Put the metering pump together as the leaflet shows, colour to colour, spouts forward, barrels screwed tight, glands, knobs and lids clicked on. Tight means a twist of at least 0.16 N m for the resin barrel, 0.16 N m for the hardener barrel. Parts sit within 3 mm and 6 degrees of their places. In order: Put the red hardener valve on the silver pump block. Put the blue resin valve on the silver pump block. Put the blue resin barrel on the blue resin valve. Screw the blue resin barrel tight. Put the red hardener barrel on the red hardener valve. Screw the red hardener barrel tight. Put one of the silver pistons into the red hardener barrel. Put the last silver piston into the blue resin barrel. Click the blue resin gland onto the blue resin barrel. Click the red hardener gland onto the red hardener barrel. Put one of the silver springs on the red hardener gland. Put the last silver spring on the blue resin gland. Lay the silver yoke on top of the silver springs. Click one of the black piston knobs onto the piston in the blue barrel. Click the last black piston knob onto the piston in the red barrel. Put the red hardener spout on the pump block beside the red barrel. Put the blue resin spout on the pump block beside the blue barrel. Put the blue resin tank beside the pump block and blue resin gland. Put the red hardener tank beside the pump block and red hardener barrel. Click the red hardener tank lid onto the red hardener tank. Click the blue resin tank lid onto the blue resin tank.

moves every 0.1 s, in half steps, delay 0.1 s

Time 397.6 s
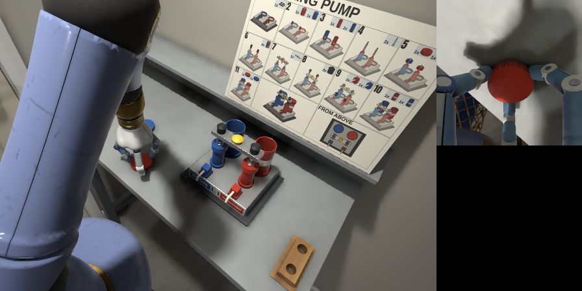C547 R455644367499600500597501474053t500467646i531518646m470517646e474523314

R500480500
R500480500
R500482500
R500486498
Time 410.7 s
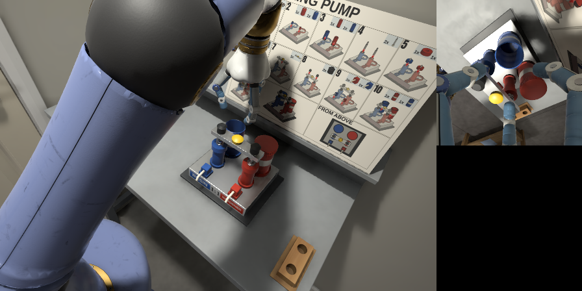C547 R519595372500600499597500476068t500459646i536521646m464521646e489524297

R432500549500494500500
R431504547502494500500e490504527
R431508545502494500500
R429514543
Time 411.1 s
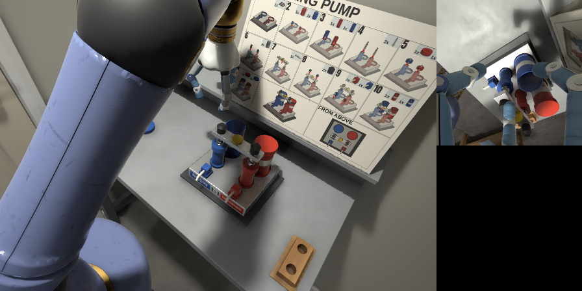C547 R504595382500600499598500480068t500459646i536521646m464521646e485524304

R428520540500496502500
R429524534500494502500
R429526532502494500500
R429528532502494500500e490508527
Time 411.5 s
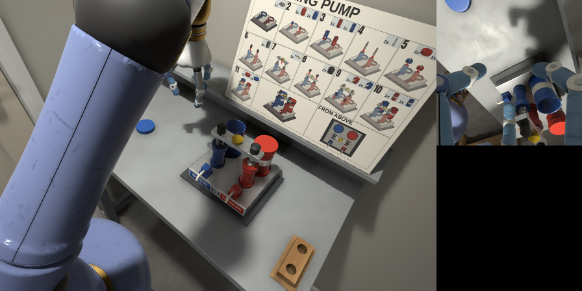C547 R488600390500600499599500484068t500459646i536521646m464521646e482525310

R431530531502494500500
R431532531502494502500
R429530530
R431530529500496500500
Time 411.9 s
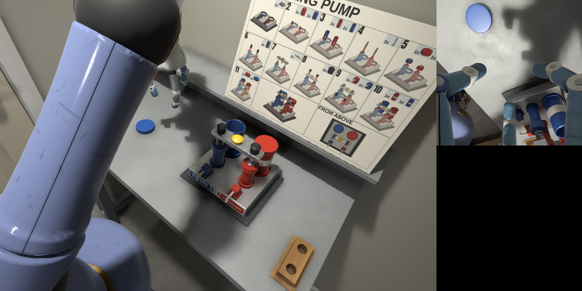C547 R473607397499600500599501488068t500459646i536521646m464521646e479527317

R433530529500494500500e485520536
R433534529
R436542527502496500500
R449554521
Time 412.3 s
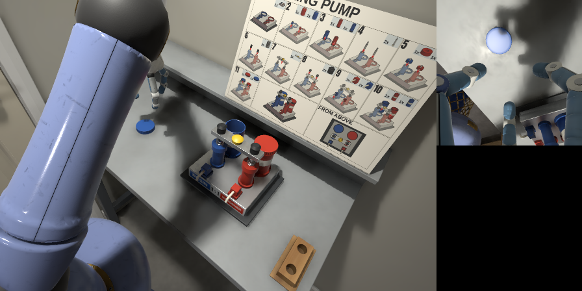C547 R459614403500600499600500491068t500459646i536521646m464521646e475531325

R463566517
R482572510e504530527
R492568503
R498556500
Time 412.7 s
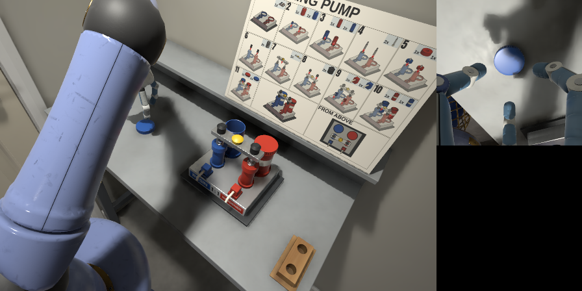C547 R452628406500600500600500492068t500459646i536521646m464521646e473537332

R498544500
R500530500
R502518500
hold
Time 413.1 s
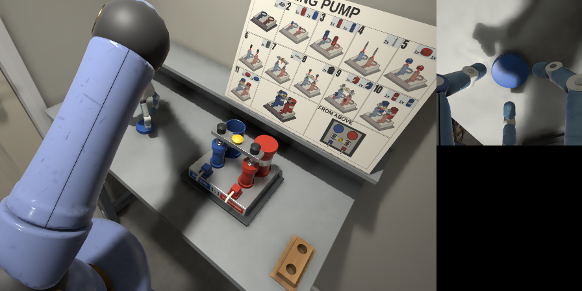C547 R452637406500600500600500492068t500459646i536521646m464521646e473541335

R500502500
hold
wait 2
R500504500
R498508500
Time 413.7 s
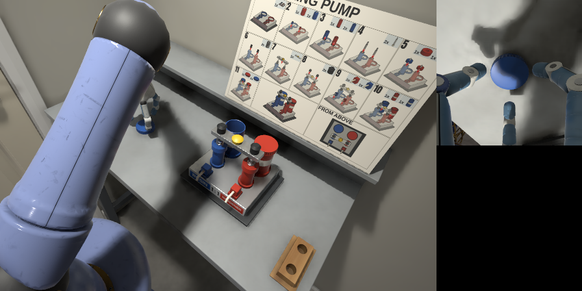C547 R452638406500600500600500492068t500459646i536521646m464521646e473541335

R498512500
R500512500
R500512500
R500510498
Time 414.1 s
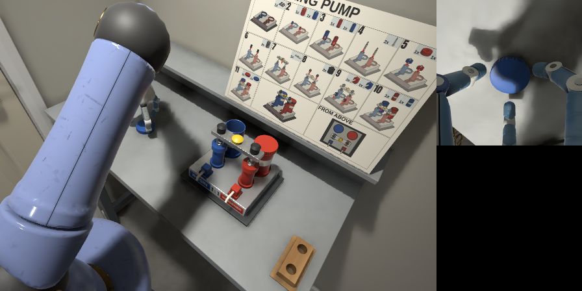C547 R451640406500600500600500492068t500459646i536521646m464521646e473542336

R500510498
R500512500
R500512500
R500508500
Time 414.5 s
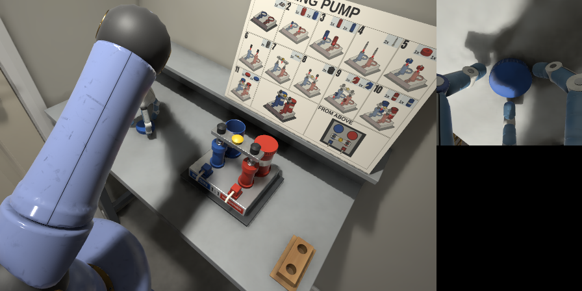C547 R451643406500600500600500492068t500459646i536521646m464521646e473543337

R500506500
R500506500
hold
R500502498
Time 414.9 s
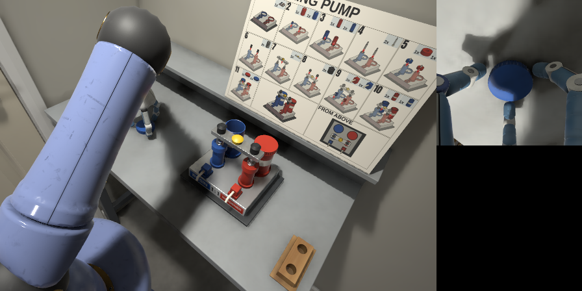C547 R451644406500600500600500492068t500459646i536521646m464521646e473544338

R500502500
R502502500
R500502500
R500502500
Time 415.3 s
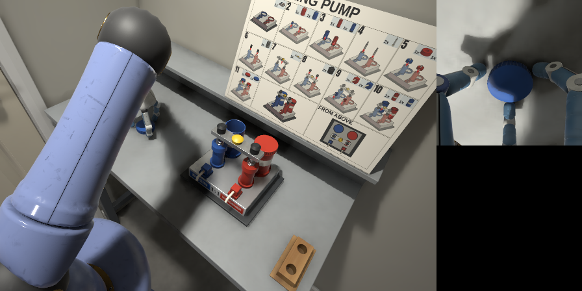C547 R452645406500600500600500492068t500459646i536521646m464521646e474544338

R500502500
hold
Rt500499501
R500502500m499500501
R500504500i501500501
R500500500
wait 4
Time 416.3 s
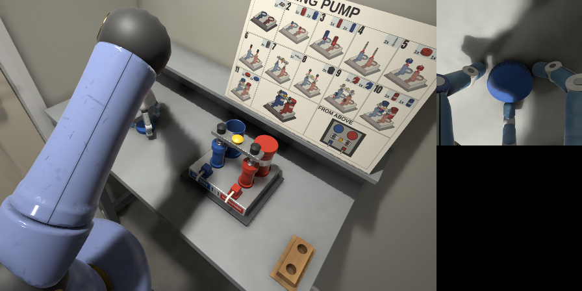C547 R452645406500600500600500492069t500458647i537521647m464521647e473544338

Ri500501500
Rt500503500i498499500m502499500
Rt500506500i495498500m504497500
hold
Rt500506500i495497500m505497500
Rt500506500i495497500m505497500
Rt500506500i495497500
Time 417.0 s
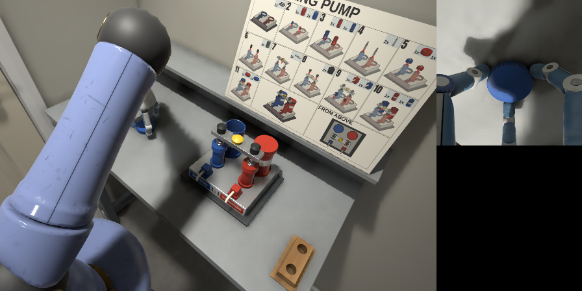C547 R452645406500600500600500492060t500464647i533519647m467519647e473544338

Rt500502499i499499499m501499499
Rt500507497i492495497m508495497
Rt500513495i484490494m516491494
Rt500517494i479487492m521488492
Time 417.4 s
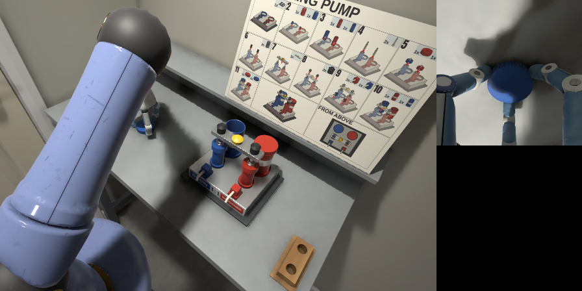C547 R452645406500600500600500492055t500466646i531518646m469518646e473544338

Rt500516495m520489493
hold
hold
R500494498i480488493
R500484498
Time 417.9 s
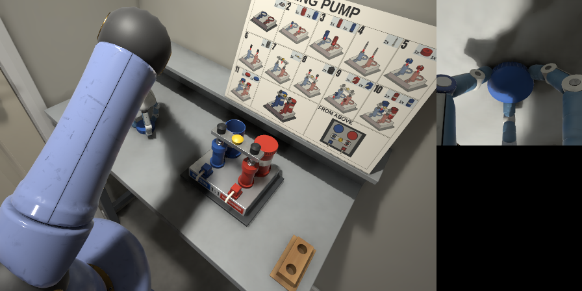C547 R452645406500600500600500492053t500467646i531518646m470518646e473544338

R500472500
R500460500
R500444500
R502432498
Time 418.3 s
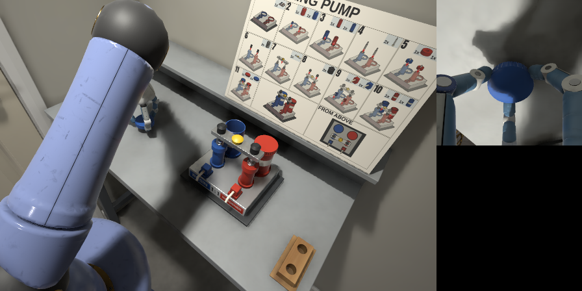C547 R451638406500600500600500492053t500467646i531518646m470518646e473541336

R508422497
R517420494e504474472
R534428489
R553438481
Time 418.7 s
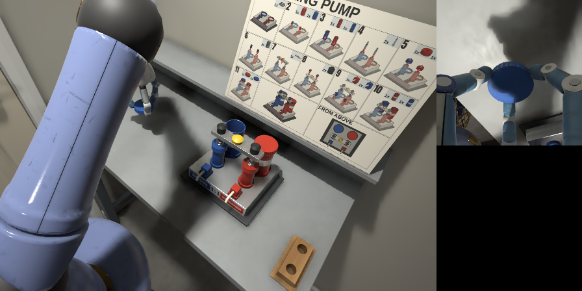C547 R454622405500600501600500492053t500468646i531518646m470518646e472535330

R566446479
R570452478
R570456478
R570456476
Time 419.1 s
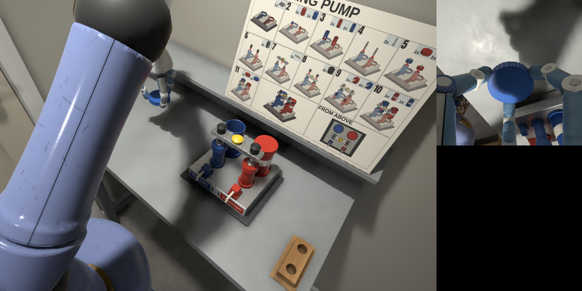C547 R468610401499600501600501492053t500468646i531518646m470518646e476530323

R570454476e522492471
R570454476
R570460474
R571464472
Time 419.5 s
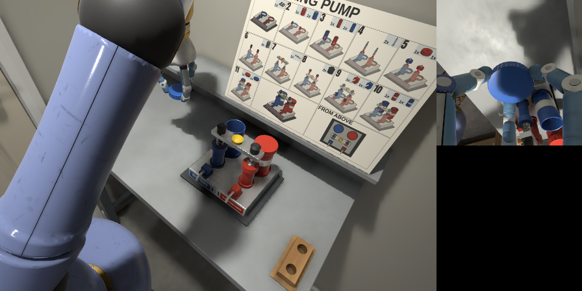C547 R483601396499600501600501492053t500468646i531518646m470518646e480527316

R571474466i479489492
R573484458
R573492454
R573498452e523498465
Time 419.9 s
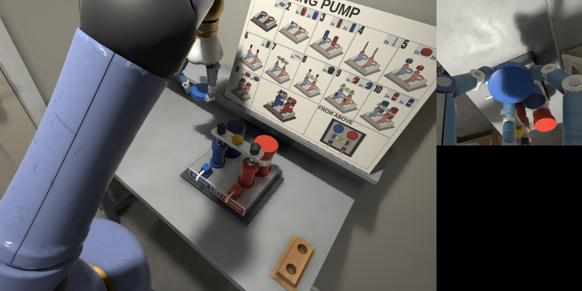C547 R499596388499600501600501492053t500468646i531518646m470517646e483525309

R573500452
R571504452
R560518460
R547534468
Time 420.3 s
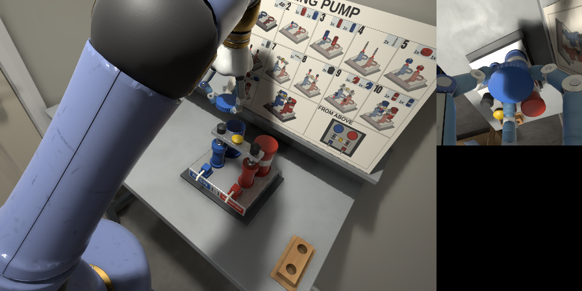C547 R514596378499600501600501492053t500468646i531519646m470517646e488525302

R529542480
R511542491
R502532498
R500520500
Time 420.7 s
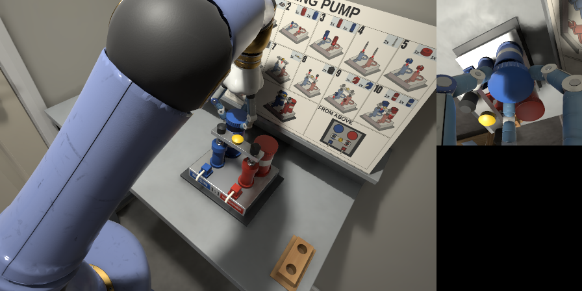C547 R520605374499600500600501492053t500468646i531519646m470517646e491526300

hold
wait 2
Rt500514495i479488492m520491493
R500500500
R498502500
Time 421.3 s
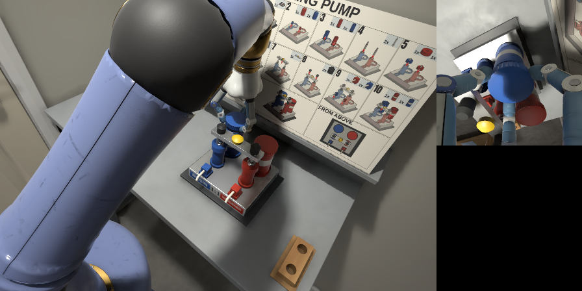C547 R520607375500600500600500492053t500468646i531518646m470518646e491527300

R496506499498500498500
R498506500
R498506500
R500506498e509504495
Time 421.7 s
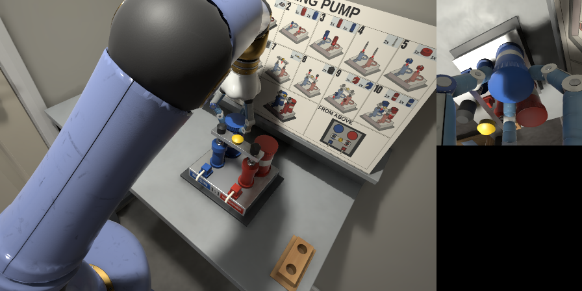C547 R519608374501600499600499492053t500468646i531518646m470518646e491527301

R500506498
R500504500
R500504502
R500504500
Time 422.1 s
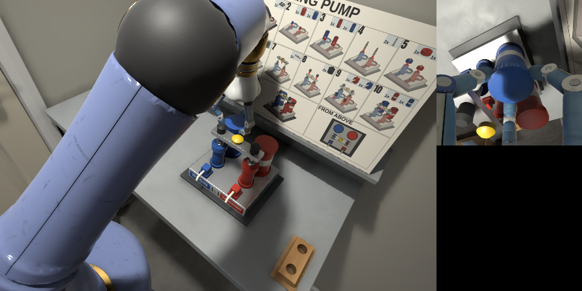C547 R519609374501600499600499492053t500468646i531518646m470518646e492527300

hold
R500502500
R500504500
hold
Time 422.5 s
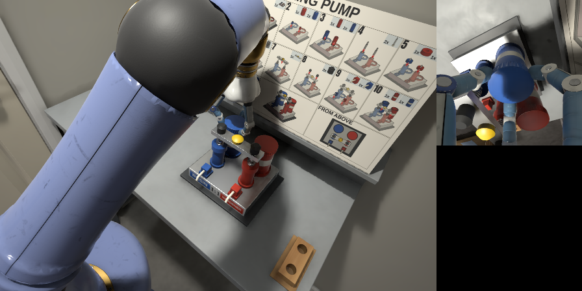C547 R519610374501600500600499492053t500468646i531518646m470518646e492527300

R500500500
hold
R500500500
hold
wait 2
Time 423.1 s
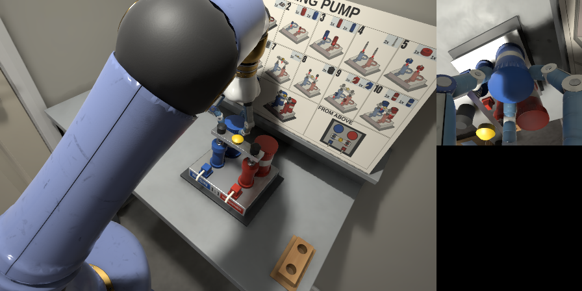C547 R519610374501600500600499492053t500468646i531518646m470518646e492527300

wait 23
R500498498
R502500498
hold
hold
hold
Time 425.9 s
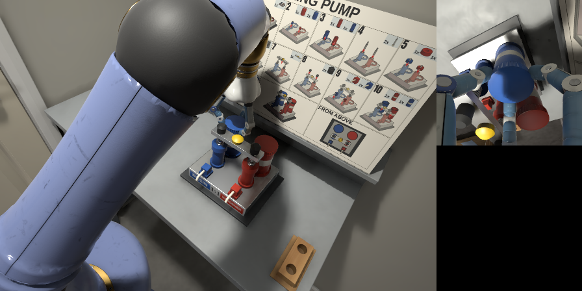C547 R519610374501600499600499492053t500468646i531518646m470518646e492527300

R500502500
hold
R500502500
R498502500
R500502500t501514496i479490492
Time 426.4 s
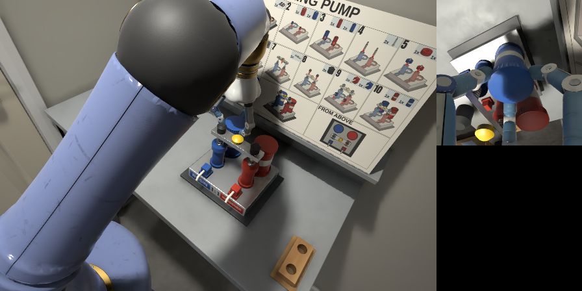C547 R519610374501600500600499492053t500468646i531518646m470518646e492528300

R500502500
R500502500
R500502500
R500502500
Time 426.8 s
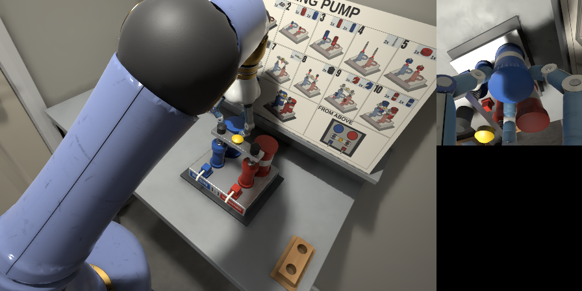C547 R519611374501600500600499492053t500468646i531519646m470518646e492528301

R500504498
hold
R500502500
R500502500
